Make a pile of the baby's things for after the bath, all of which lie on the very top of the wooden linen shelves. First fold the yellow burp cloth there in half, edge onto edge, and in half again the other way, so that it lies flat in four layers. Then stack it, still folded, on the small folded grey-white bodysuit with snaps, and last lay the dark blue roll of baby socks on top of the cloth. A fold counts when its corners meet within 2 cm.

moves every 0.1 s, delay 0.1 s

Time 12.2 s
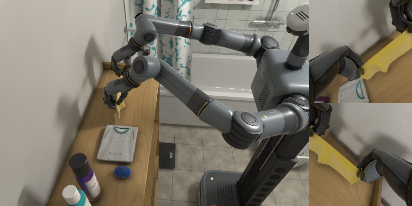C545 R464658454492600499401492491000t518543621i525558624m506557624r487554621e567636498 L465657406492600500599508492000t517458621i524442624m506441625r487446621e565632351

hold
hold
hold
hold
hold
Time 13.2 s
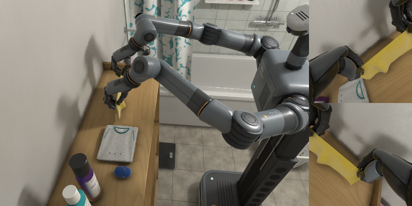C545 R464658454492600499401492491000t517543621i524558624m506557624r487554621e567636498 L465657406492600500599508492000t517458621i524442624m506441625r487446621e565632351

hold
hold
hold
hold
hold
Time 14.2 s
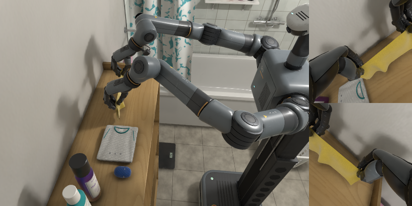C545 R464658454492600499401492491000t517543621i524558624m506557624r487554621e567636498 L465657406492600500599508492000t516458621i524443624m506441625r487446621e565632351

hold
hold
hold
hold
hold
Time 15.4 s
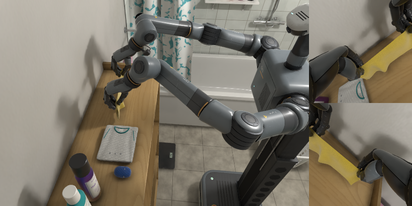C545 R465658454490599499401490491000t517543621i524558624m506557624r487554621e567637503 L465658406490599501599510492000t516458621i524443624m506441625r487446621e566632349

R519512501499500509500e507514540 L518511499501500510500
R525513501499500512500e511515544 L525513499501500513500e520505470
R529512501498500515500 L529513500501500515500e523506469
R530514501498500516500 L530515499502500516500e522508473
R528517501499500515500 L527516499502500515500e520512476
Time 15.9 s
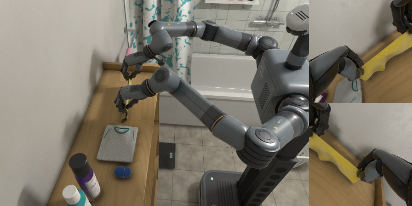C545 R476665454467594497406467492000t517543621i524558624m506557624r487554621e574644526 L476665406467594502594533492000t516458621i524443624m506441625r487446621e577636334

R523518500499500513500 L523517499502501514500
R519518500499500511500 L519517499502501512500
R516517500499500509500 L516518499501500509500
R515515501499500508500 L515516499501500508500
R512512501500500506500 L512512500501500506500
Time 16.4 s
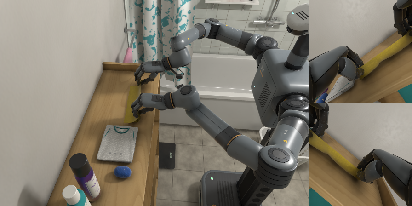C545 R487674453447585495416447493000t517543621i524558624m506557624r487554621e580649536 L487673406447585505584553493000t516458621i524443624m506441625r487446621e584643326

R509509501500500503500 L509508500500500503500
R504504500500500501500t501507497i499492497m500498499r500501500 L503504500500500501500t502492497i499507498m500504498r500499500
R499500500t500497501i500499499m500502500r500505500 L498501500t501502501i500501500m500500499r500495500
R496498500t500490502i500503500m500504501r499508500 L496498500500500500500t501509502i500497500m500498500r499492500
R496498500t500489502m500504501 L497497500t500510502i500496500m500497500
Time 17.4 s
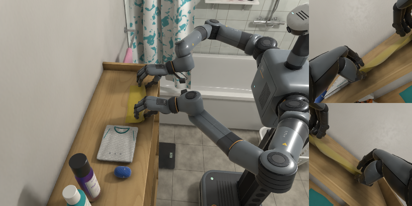C545 R488675453443582495418443493020t517528623i525565624m506565624r486565621e580649536 L488675406443582505582557493020t517472624i525435625m506435625r486435621e584644326

R504500500t500499500 L504500500
R508500501 L509500499
R512500502 L512499499
R516500501 L516499499
R517500502t499499501 L517499498
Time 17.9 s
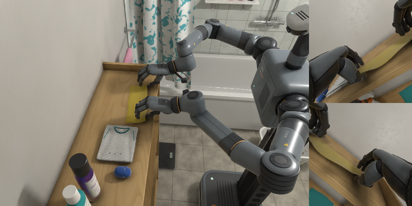C545 R492675454443582495418443493024t517527623i525567624m506568624r486568621e582649538 L492675406443582505582557493025t517474623i525432624m506432624r486432621e586643324

R511500501t499498501 L511500499
L504500500
R500500500
Rt500498500
hold
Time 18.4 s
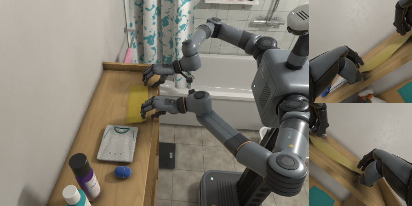C545 R496675454443582495418443493025t516526624i525567624m506568624r486568621e583648540 L496675406443582505582557493025t517474623i525432624m506432624r486432621e588643323

hold
R501497502 L500498501500501500500t500506500i501494500m500495500r499494500
R503491504 L498496503499503499500t500512500i501489500m500489500r499489500
R507483508 L496493505498506498500t500516500i501484500m500484500r499485500e501491501
R512477514t500501500 L496490507496509496500t500514500i501487500m500486500r499488500
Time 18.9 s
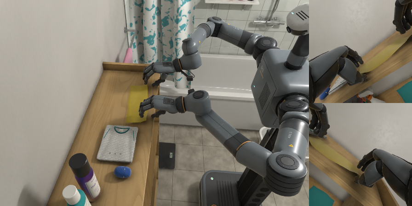C545 R497671456443582495418443493026t516525624i525567624m506568624r486568621e584647541 L495673407445583507582556488045t517484624i526422625m506422625r485422621e588641323

R518474524500500498500 L495489509495512495500r499491500
R523475532500500497500 L494488511495514494500
R526478537500500496500 L494490511495515494500
R526482539501501495500 L494493511495515494500
R526483539501501494500 L493497511495515494500
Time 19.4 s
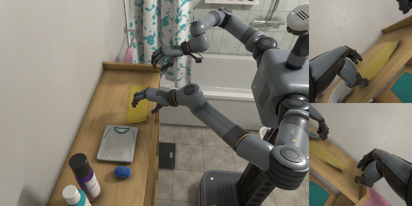C545 R509659473447585496415447493025t517526624i525567624m506568624r486568621e602638554 L492668413456589511581545462062t517492624i527415624m506414624r484413621e587636325

R526483539500500494500 L493498509494515494500
R526484539500500495500 L493499508494515494500
R526484538500500495500 L494500509495515494500
R522485533500500495500 L495501510495515494500
R517488527500500496500 L494501509494515494500
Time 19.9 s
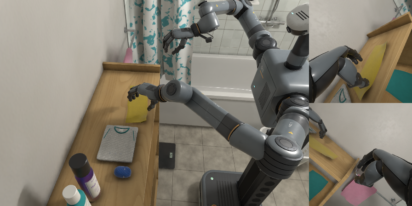C545 R523650493455589496411455493025t517526624i525567624m506568624r486568621e628631561 L489668418470594513570531436062t517492624i527415624m506414624r484413621e581631331

R511493519500500497500 L493502508494515494500
R506496511 L493502508495515494500
R502498505 L493501509495516494500
R500500501500500499500 L494502509495516493500
L494502510494515493500
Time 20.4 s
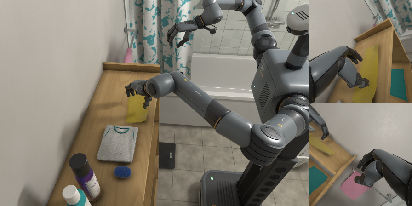C545 R527648499458590496410457493025t517526624i525567624m506568624r486568621e635630561 L485668423484598510551517416062t517492624i527414624m506414624r484413621e572631340

R500500500 L494501510494515494500e481503526
L494501510495515494500e482503528
L495501510495515494500e482503531
L496502509495513495500
L496501507496510497500
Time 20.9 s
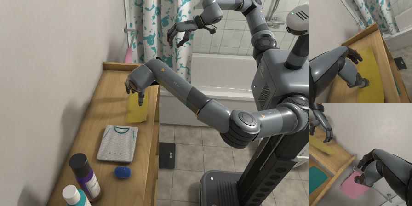C545 R527648499458591496410458493025t517526624i525567624m506568624r486568621e635630561 L483669428497600503527504404062t517492624i527414624m506414624r484413621e562633356

L497501504498507498500
L499500502499504498500
hold
hold
hold
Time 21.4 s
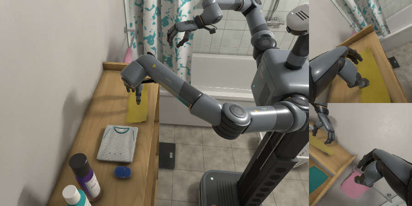C545 R527648499458591496410458493025t517526624i525567624m506568624r486568621e635630561 L482669429500600501520501402062t517492624i527414624m506414624r484413621e560634361

hold
L500504500
L501508500
L501511499
L502512499500501500500
L502512500
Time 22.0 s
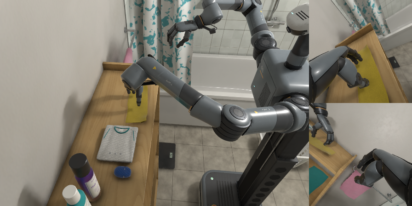C545 R527648499458591496410458493025t517526624i525567624m506568624r486568621e635630561 L482673429500600501520501402062t517492624i527414624m506414624r484413621e560636360

L500511500
L500509500
L500507500i500499500
L500506500499498500500
L500506500499495499500t500501500m500498501
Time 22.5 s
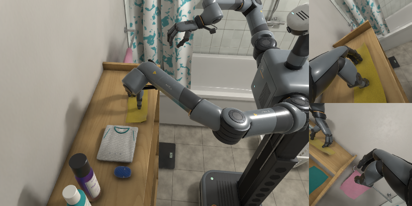C545 R527648499458591496410458493025t517526624i525567624m506568624r486568621e635630561 L483677429499600502520502402062t517493623i527415624m506414624r484413621e560637359

L499506500499491499500
L498506500499487500500i500498500e505494491
L498506501499484500500m500498501e507491490
L498506500499482499500t501501500i500497500m500497501r500499500e506490492
L498506500499482499500e506490493
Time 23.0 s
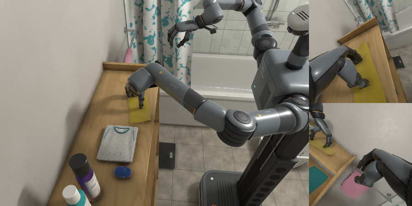C545 R528648499458591496410458493025t517526624i525567624m506568624r486568621e635630561 L483677430499600502540502409063t516493623i527414624m506414624r484413621e563633355

L497506500499482499500e505492495
L497506500499482499500m500497501e506491496
L498505500499482499500t501502501i500498501m500497502e505490498
L498505500499482499500t501502500e504490499
L498506500499482500500i500500501r500499500e503491500
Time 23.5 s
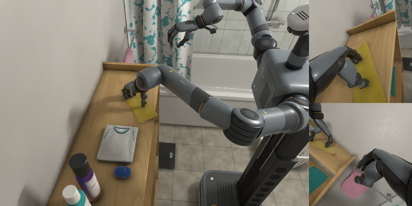C545 R527648499458591496410458493025t517526624i525567624m506568624r486568621e635630561 L482677430499600501568502426066t517494624i527411625m506412625r484413621e565628353

L498506499499482500500t500501500i500499500m500499501r500501500e503491502
L498506499499482499500t500495500i500502500m500502500r500503500
L497506499500481499500t500489500i500504499m500504499r500504500
L498505500500481499500t500488500i500506500m500505499
L499505500499482499500t501491500m500504500r500503500
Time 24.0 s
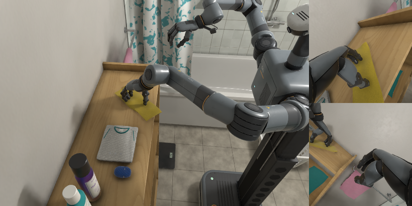C545 R527648499458591496410458493025t517526624i525567624m506568624r486568621e635630561 L482677431498600501588502453062t516492624i527413625m506414624r484415621e566624354

L498505501499482500500i500503500m500504500r500503500
L498505501500482500500t501500500i500500499m500501500r500501500
L499505501500482500500t501504500m500499500r500498500e498494510
L499505501500482500500t501510500i501495500m500494500r499493500e497494512
L499504501500482500500t501505500i500499500m500498500r500497500e497496512
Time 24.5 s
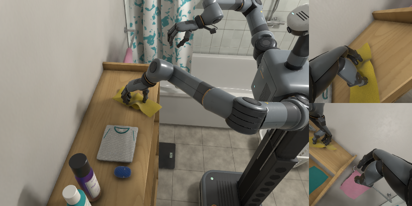C545 R527648499458591496410458493025t517526624i525567624m506568624r486568621e635630561 L481677431499600500599501484055t515487623i527416624m506416624r484416621e566621359

L499504501500483500500t502509500i500496500m500494501r500495500e497498511
L499504501500485500500i500499500m500497501r500499500e497498511
L500504501500489500500t503507500i500497500m500495501r500497500
L499503500500493500500t502498500i500504500m500502500r500502500
L499499499500496500500t501495500i500503500m500501500r501507500
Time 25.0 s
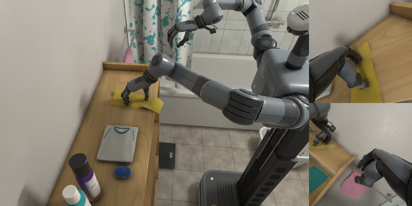C545 R527648499458591496410458493025t517526624i525567624m506568624r486568621e635630561 L481677432499600500600501509069t517497623i527412625m506411624r484411621e564620364

L500494499t501486500i499507500m500504500
L502487499500500501500t501479499i499510500m500506500
L507483499500501504500t501479498i499511499m500508499r500504500
L514486498500501509500t499505500i500498500m500501500r500498500
L521490497500502513500
